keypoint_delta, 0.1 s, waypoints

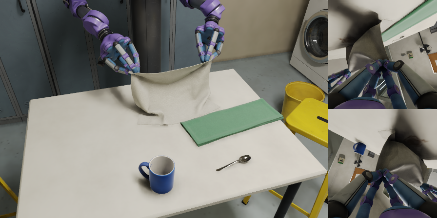R -113 593 963, 60 46 -65, 80 -35 49, 0, tips 0 -7 180, 10 1 184, -1 8 180, -14 3 179. L 183 593 1072, -19 45 -87, 91 41 2, 2, tips 0 11 181, 9 1 183, 2 -10 183, -10 -3 184. Camera 769, 1 63 78, 100 -1 0

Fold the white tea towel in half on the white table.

R483541545496519512496519511t500517490i469498483m501477485r522497486 L483542547491515510499518509t500481489i472499483m498530482r530503482
